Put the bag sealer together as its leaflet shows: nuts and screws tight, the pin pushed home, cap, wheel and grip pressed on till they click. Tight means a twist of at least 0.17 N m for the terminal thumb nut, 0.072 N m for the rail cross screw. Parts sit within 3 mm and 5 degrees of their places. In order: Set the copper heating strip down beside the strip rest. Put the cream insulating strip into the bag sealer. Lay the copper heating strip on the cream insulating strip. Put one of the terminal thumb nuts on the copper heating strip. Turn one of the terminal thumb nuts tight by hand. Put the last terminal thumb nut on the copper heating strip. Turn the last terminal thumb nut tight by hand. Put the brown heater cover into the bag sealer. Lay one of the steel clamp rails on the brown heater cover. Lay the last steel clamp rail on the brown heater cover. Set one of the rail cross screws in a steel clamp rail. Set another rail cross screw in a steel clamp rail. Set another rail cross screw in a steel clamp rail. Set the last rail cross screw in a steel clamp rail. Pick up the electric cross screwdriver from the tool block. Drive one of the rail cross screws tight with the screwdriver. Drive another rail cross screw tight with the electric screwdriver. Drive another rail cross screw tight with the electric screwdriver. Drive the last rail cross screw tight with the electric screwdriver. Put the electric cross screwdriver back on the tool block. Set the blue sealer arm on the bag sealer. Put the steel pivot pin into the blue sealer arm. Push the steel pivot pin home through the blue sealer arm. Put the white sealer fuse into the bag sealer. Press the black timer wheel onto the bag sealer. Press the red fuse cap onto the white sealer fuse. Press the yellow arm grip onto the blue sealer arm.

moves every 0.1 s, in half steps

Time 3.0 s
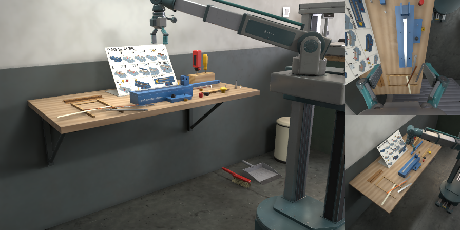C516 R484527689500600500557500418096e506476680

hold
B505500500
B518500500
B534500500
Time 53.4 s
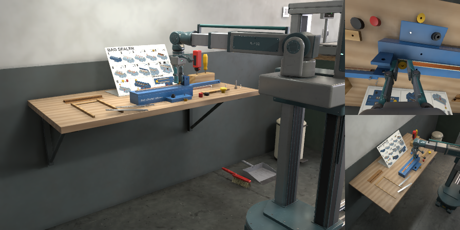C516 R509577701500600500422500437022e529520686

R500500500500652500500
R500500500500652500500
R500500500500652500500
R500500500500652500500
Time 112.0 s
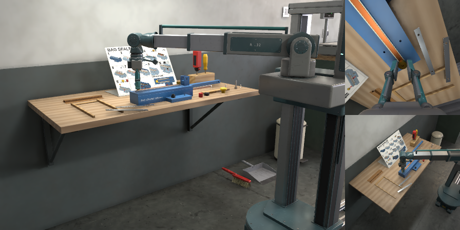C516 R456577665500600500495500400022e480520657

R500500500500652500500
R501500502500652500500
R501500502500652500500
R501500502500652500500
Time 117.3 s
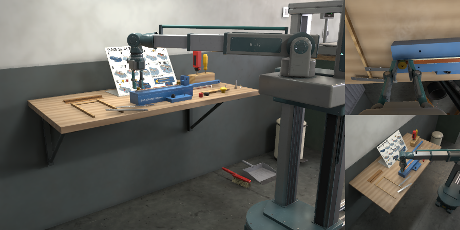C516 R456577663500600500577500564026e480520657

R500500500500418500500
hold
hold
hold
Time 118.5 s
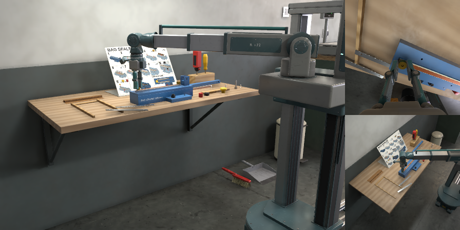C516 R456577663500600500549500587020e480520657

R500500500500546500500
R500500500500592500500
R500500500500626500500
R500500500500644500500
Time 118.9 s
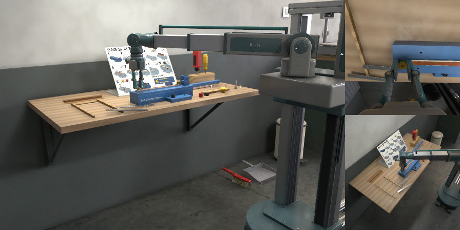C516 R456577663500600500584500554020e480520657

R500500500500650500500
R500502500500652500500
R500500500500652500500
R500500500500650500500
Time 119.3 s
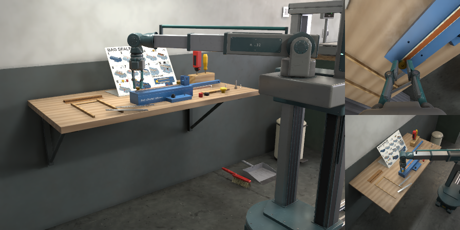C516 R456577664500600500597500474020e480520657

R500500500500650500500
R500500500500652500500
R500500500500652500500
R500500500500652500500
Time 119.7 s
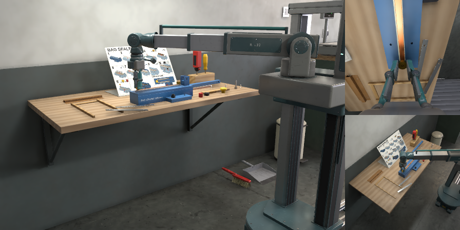C516 R456577665500600500546500411020e481520657

R500500500500652500500
R500500500500652500500
R498500501500652500500
R498500501500652500500
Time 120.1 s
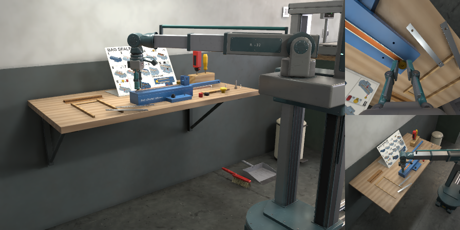C516 R457577665500600500465500406020e481520656

R498500501500652500500
R499500503500652500500
R499500503500652500500
R501500502500652500500
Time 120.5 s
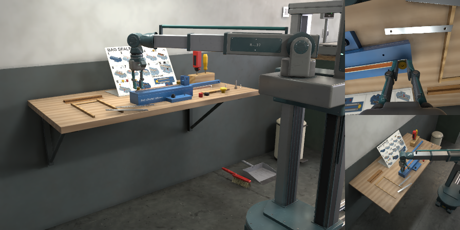C516 R457577664501600500407501463020e480520656

R501500502500652500500
R501500502500652500500
R501500502500652500500
R501500502500652500500
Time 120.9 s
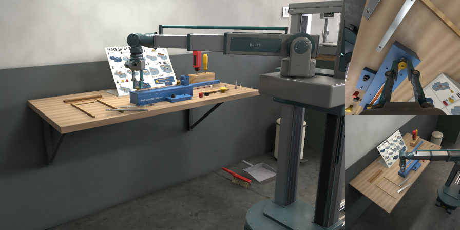C516 R457577663500600500410501544020e480520656

R501500502500652500500
R503500501500652500500
R503500501500652500500
R503500501500644500500
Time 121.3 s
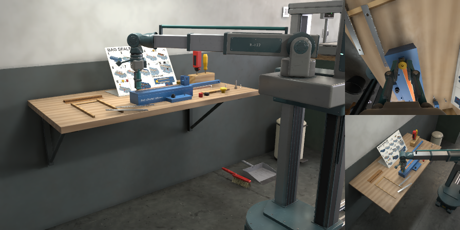C516 R457577663500600499473501596020e480520657

R503500501500606500500
hold
hold
R502500499500508500500
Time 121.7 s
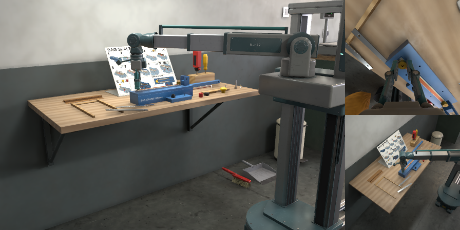C516 R456577663500600499508501600020e480520657

hold
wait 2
R502500499500500500515
R502500499500500500506
hold
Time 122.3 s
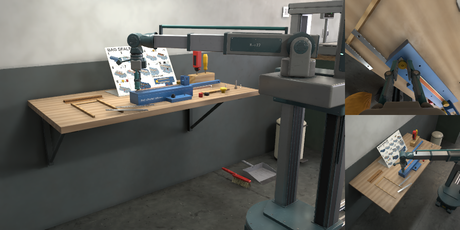C516 R456577663500600499509501600025e480520657

hold
R500500500500474500500
R500500500500430500500
R500500500500388500500
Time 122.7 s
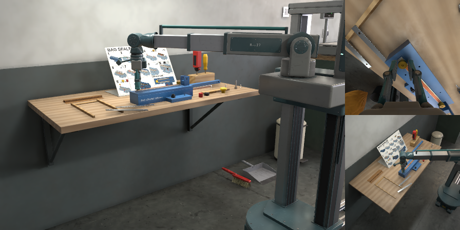C516 R457577663500600499497501600026e480520657

R498500501500364500500
R500500500500354500500
R500500500500350500500
R500500500500348500500
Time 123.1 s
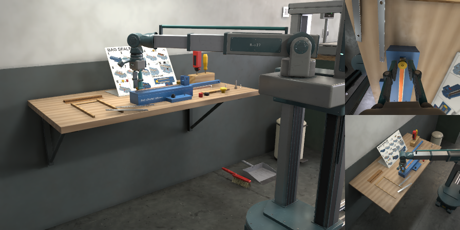C516 R457577663500600499428501570026e480520657

R500500500500348500500
R500500500500348500500
R500500500500348500500
R501500502500348500500
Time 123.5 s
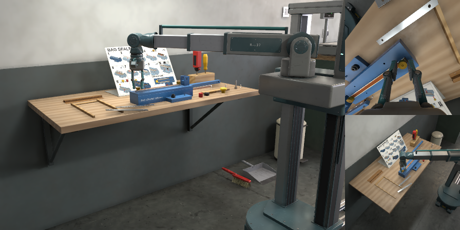C516 R457577664501600500400500493026e480520656

R501500502500348500500
R501500502500348500500
R500500500500348500500
R500500500500350500500
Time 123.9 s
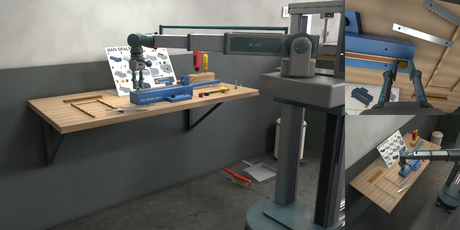C516 R457577665500600500439500421026e480520657

R499500498500350500500
R499500498500348500500
R499500498500348500500
R498500501500348500500
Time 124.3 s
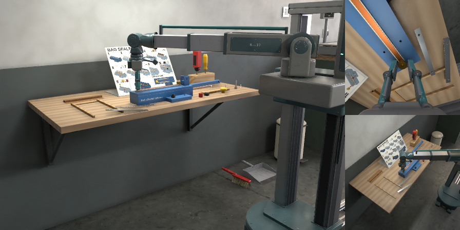C516 R456577665500600500517500401026e480520656

R498500501500348500500
R500500500500348500500
R500500500500348500500
R500500500500348500500
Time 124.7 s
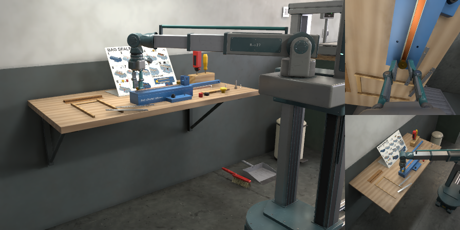C516 R456577664500600500585500447026e480520657

R501500502500348500500
R500500500500348500500
R500500500500348500500
R502500499500350500500
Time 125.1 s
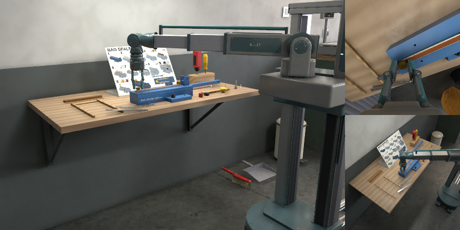C516 R456577664500600500596500527026e480520657

R502500499500350500500
R502500499500374500500
R500500500500418500500
hold
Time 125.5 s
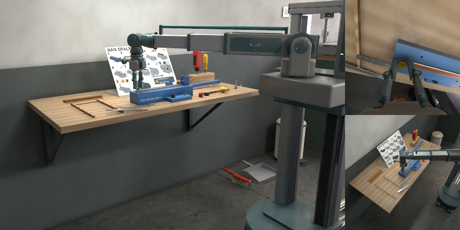C516 R456577663500600500555500583026e480520657

hold
R500500500500496500500
hold
hold
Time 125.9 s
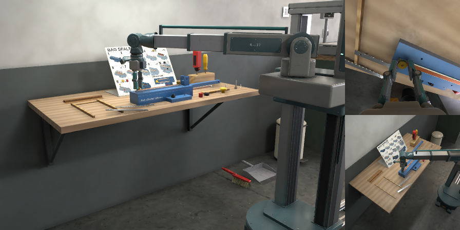C516 R456577663500600500550500587026e480520657

R500500500500500500484
hold
hold
hold
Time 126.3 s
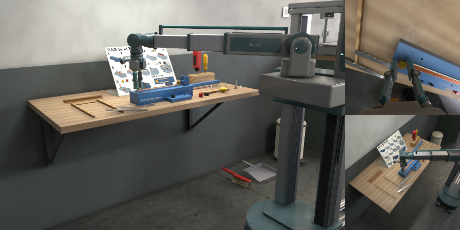C516 R456577663500600500550500587022e480520657

hold
hold
R500500500500508500500
R500500500500546500500
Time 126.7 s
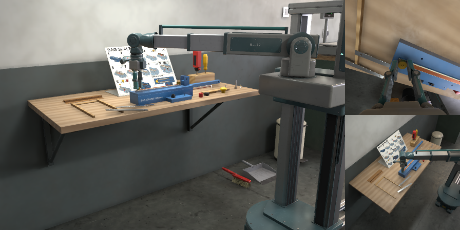C516 R456577663500600500552500586022e480520657

R500500500500590500500
R500500500500626500500
R500500500500642500500
R500500500500650500500
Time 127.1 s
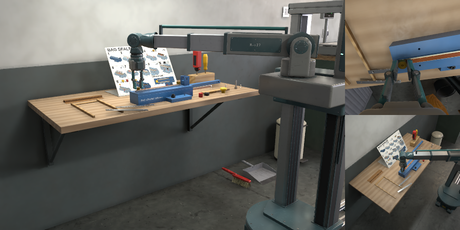C516 R456577663500600500593500536022e480520657

R500500500500652500500
R501502502500652500500
R501502502500652500500
R501502502500652500500
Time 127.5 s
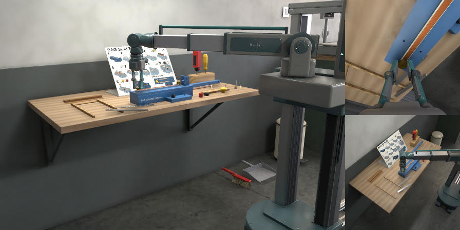C516 R456577664500600500589500455022e480520657

R500500500500652500500
R500502500500652500500
R500502500500652500500
R501500502500652500500
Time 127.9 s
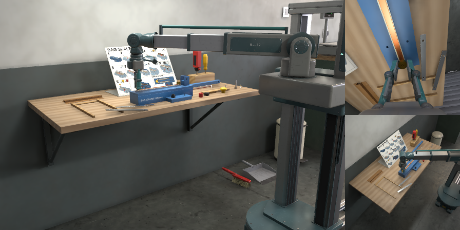C516 R456577665500600500526500403022e480520657

R501500502500652500500
R501500502500652500500
R501500502500652500500
R501500502500652500500
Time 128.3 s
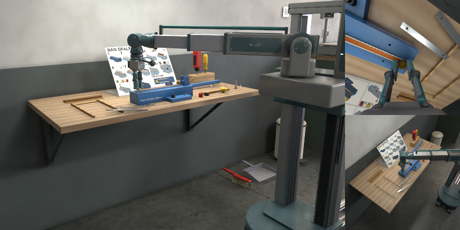C516 R457577665500600500446500416022e480520657

R501500502500652500500
R500500500500652500500
R500500500499652498500
R500500500499652498500
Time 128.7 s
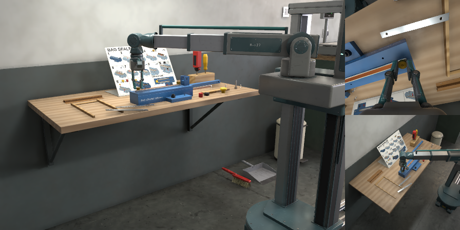C516 R457577664500600500404500472020e480520657

R500500500500654500500
R500500500500656500500
R500500500500656500500
R499500498500654500500
